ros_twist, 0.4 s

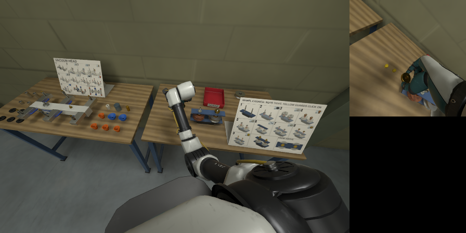R 547 -282 154, -1 0 -100, 88 -48 -1, 15, tips 15 26 124, 15 67 125, 7 45 63, -10 43 56, -22 41 51. Base. Head -22 50. Camera 64 -32 692, 59 -24 -77, -37 -93 0

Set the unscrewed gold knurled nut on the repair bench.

twist: {linear: {x: 0.054, y: 0.124, z: -0.097}, angular: {x: -0.01, y: -0.01, z: 0.00}}
gripper: {position: 0.000}
thumb: {thumb_x: 0.000, thumb_y: 0.000, thumb_z: 0.000}
index: {index_x: 0.000, index_y: 0.000, index_z: 0.000}
middle: {middle_x: 0.000, middle_y: 0.000, middle_z: 0.000}
ring: {ring_x: 0.000, ring_y: 0.000, ring_z: 0.000}
little: {little_x: 0.000, little_y: 0.000, little_z: 0.000}
cmd_vel: {linear: {x: 0.000, y: 0.000}, angular: {z: 0.000}}
head: {pan: 0.00, tilt: 0.00}
